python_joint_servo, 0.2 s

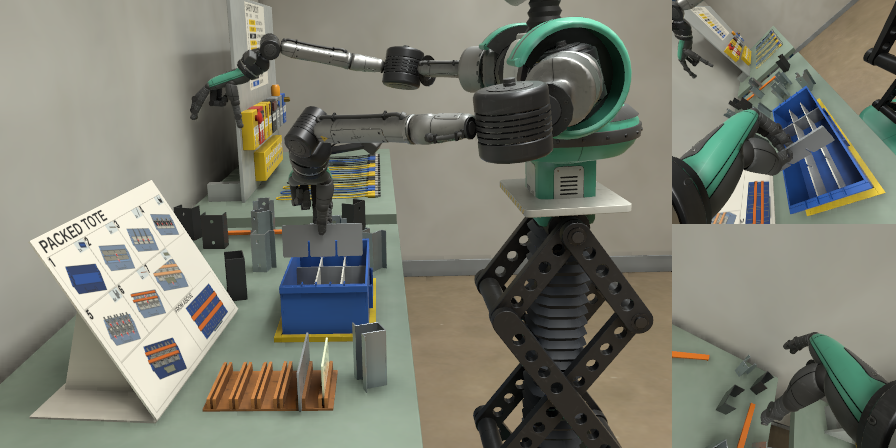R joints 90 39 -72 52 63 -56 19, 727 -349 331, 20 -2 -98, 97 -9 21, 96, tips 15 -12 123, 23 106 124, 6 106 125, -10 40 66, -21 39 59. L joints 76 67 -81 104 119 -61 -61, 432 185 189, 2 -10 -100, -6 99 -10, 0, tips 15 -41 123, 24 -52 125, 6 -52 125, -10 -43 56, -22 -42 51. Torso joints 359. Base. Camera 329 1396 507, 6 -97 -25, -100 -5 -4
right.servo_j([1.576, 0.688, -1.262, 0.909, 1.108, -0.974, 0.338])
right.gripper.move(0.096)
right.move_thumb(0.015, -0.012, 0.123)
right.move_index(0.023, 0.106, 0.124)
right.move_middle(0.006, 0.106, 0.125)
right.move_ring(-0.010, 0.040, 0.066)
right.move_little(-0.021, 0.039, 0.059)
left.servo_j([1.322, 1.168, -1.407, 1.807, 2.073, -1.060, -1.067])
left.gripper.move(0.000)
left.move_thumb(0.015, -0.041, 0.123)
left.move_index(0.024, -0.052, 0.125)
left.move_middle(0.006, -0.052, 0.125)
left.move_ring(-0.010, -0.043, 0.056)
left.move_little(-0.022, -0.042, 0.051)
torso.move(0.359)
base.move(0.000, 0.000, 0.000)

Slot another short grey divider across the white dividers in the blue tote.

right.servo_j([1.576, 0.690, -1.262, 0.913, 1.107, -0.975, 0.340])
right.move_middle(0.005, 0.106, 0.125)
right.move_ring(-0.010, 0.041, 0.066)
right.move_little(-0.021, 0.038, 0.060)
left.servo_j([1.291, 1.133, -1.410, 1.779, 2.084, -1.067, -1.130])
left.move_thumb(0.020, -0.077, 0.102)
left.move_index(0.019, -0.033, 0.115)
left.move_middle(0.005, -0.033, 0.113)
left.move_ring(-0.011, -0.044, 0.055)
left.move_little(-0.021, -0.042, 0.051)
